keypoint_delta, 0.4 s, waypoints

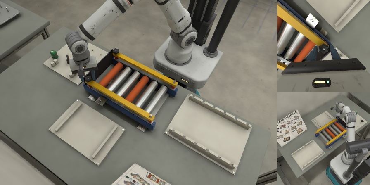R -223 775 583, 1 100 0, -97 1 -23, 43. Base. Camera 1722, 2 84 55, 100 -2 0

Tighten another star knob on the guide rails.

R501500501480500490516499509 B500500500
